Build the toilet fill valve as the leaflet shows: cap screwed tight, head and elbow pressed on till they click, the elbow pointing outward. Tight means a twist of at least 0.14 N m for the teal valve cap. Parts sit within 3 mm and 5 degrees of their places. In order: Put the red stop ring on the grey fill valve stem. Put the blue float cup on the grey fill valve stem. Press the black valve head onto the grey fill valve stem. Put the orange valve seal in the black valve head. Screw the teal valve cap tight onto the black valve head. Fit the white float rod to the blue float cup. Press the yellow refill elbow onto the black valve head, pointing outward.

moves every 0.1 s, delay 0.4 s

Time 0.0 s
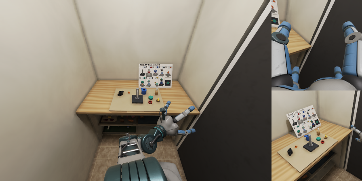C537 R563606331580509559553536423160t500407658i593500658m500593658r407500658e501555252

hold
R500497500
R500491500e500491500
R500483500e500482501
R501477500e500477499
R501474500e501477495
R500476500e501478496
R500479500e500479500
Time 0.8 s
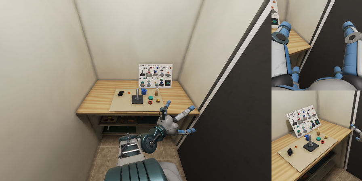C537 R563606331580509559553535423160t500407658i593500658m500593658r407500658e501556252

R500479500e500479500
R500479500e500479501
R500484500e499480506
R500492501e498487507
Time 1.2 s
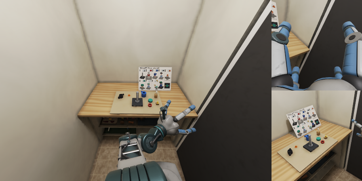C537 R563605331580509559553536423160t500407658i593500658m500593658r407500658e501555250

hold
R500500500
hold
hold
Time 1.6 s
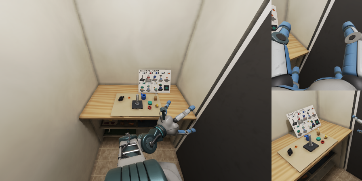C537 R563606331580509559553536423160t500407658i593500658m500593658r407500658e501555251

hold
B506500500
B518500500
B531500500
B543500500
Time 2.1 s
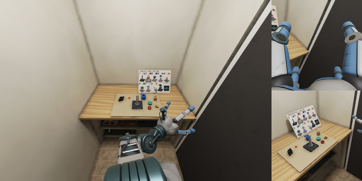C537 R563606331580509559553536423160t500407658i593500658m500593658r407500658e501555252

B552500500
B557500501
B558500501
B556500501
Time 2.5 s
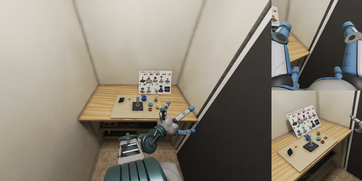C537 R563606331580509560553536423160t500407658i593500658m500593658r407500658e501554252

B549500500
B540500500
B528500500
B514500500
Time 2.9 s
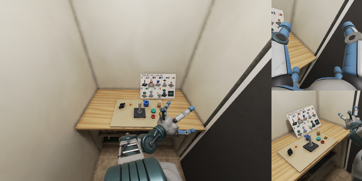C537 R563606331580509559553535423160t500407658i593500658m500593658r407500658e501554252

hold
hold
hold
hold
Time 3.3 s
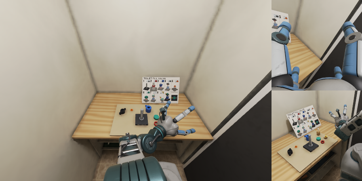C537 R563606331580509559553535423160t500407658i593500658m500593658r407500658e501554252

hold
R502510502497501502500t500502500i498500500m500498500r502500500
R503523504493501505500t500512500i488500500m500488500r512500500
R504534507489502508500
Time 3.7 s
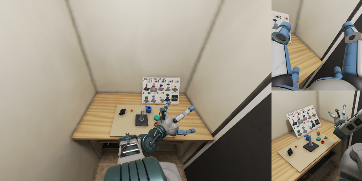C537 R563606331580509559553536423160t500407658i593500658m500593658r407500658e501555252

R504541508487502510500t500511500i489500500m500489500r511500500
R502545509486500512500t500511499i490500499m500490499r510500499
R499546509486499513500t500511500i489500500m500489500r511500500
R496545509486498513500t500511500i489500500m500489500r511500500e506504511
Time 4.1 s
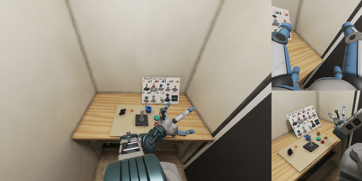C537 R563609332580512558552534422160t500408658i592500658m500592658r408500658e500555254

R493544511487497514500t500512500i489500500m500489500r511500500e506504512
R491542512488495515500t500511500i489500500m500489500r511500500e503502515
R488540514489494515500t500511500i489500500m500489500r511500500e502500517
R485537516490492515500t500512500i489500500m500489500r511500500e503500518
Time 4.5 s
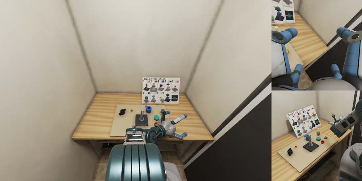C537 R565628335578535552546526415134t500424658i577500658m500577658r423500658e500556261

R484533518492490516500t500512500i489500500m500489500r511500500e504500519
R482528521494489516500t500510500i488500500m500488500r512500500e506500519
R481523523495487515500t500505500i490500500m500490500r510500500e508500520
R481516524498486515500t500503500i495500500m500495500r505500500e509500520
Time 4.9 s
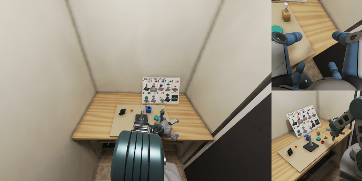C537 R561648340566559547546518413107t500438658i565500658m500565658r435500658e502557268

R483510525500486514500t500503499i497500499m500497499r503500499e510500518
R486504521502488510500t500507499i491500498m500491498r509500498e509500514
R491501514502491507500t500501500i498500500m500498500r502500500e508500511
R496499507t500498500
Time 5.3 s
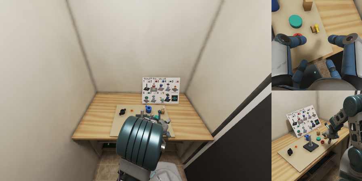C537 R552663349541578547555520419079t500452658i550500658m500550658r450500658e504557277

R499500503
Rt500498500
Ri501500500m500501500r499500500
R501500501500500501500t500504501i495500500m500495500r505500500
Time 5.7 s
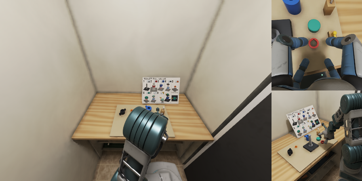C537 R545666358520582553565530430067t500457657i544500657m500544657r456500657e507557284

R501501505497500502500t500504500
R503502510492500503500t500505500e501500519
R504504514487501505500t500503499i495500499m500495499r505500499
R505506515483501506500t500508498i488500497m500488497r512500497
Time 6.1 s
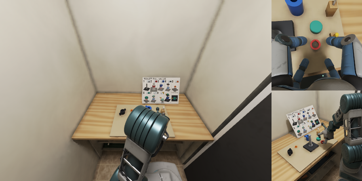C537 R545666359519582554565530430073t500453657i546500658m500546658r454500658e508558284

R503509513482501507500t500501500i499500500m500499500r501500500
R503511511481501508500i503500501m500503501r497500501
R502514509481501508500
R502515507481501507500
